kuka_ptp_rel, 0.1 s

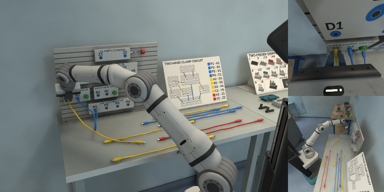R joints 16 42 54 -28 54 48, 784 -303 153, 37 -51 -78, -81 -59 0, 13. Torso joints 340. Base. Camera 149 679 606, 22 -90 -37, -97 -24 0

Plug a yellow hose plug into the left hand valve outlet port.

PTP_REL {A1 -0.20, A2 -0.95, A3 1.84, A4 -0.83, A5 -1.14, A6 1.05}
GRIP(27.7)
